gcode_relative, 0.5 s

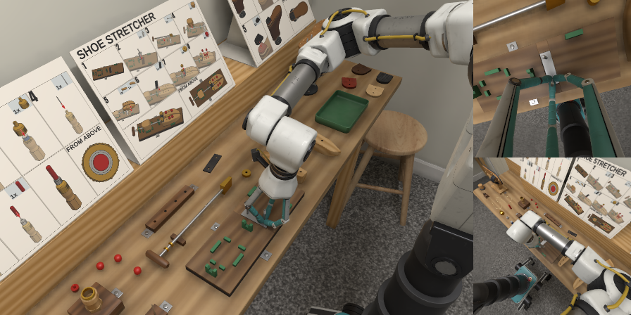R 374 -15 31, 18 -3 -98, -77 -63 -12, 1, tips 0 -6 199, 7 5 200, -5 4 199. Base. Camera 125 551 835, 36 -62 -69, -87 -50 0

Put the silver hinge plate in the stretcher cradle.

G91 G1 X0.0 Y-1.3 Z24.2 A0.0 B0.0 C0.0 S6.4
M100 (thumb) -1.0 -12.9 4.3
M100 (index) 19.0 13.5 8.3
M100 (middle) -12.4 6.4 4.5
